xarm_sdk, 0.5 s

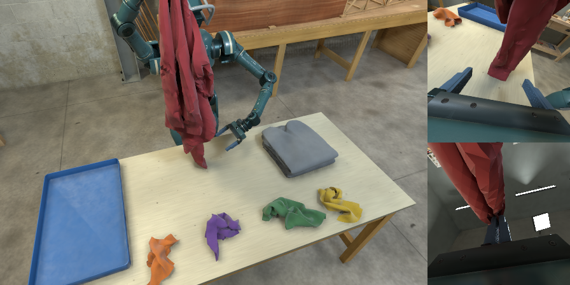R 473 -147 1761, 100 0 8, 0 100 0, 4. L 491 35 949, 7 -89 -46, -99 -10 4, 110. Base. Camera 1432 -355 1938, -67 24 -70, 34 94 0
right.set_servo_cartesian([473.3, -147.4, 1760.6, 0.0, 85.4, -0.1])
right.set_gripper_position(31)
left.set_servo_cartesian([491.5, 34.6, 948.9, 174.7, -62.5, -79.6])
left.set_gripper_position(850)
base.move(0.0, 0.0, 0.0)

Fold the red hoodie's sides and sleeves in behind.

right.set_servo_cartesian([472.7, -147.3, 1761.8, -0.8, 85.0, -0.9])
right.set_gripper_position(0)
left.set_servo_cartesian([484.8, 28.9, 920.5, 179.9, -55.1, -89.8])
base.move(-0.1, -0.1, 0.0)
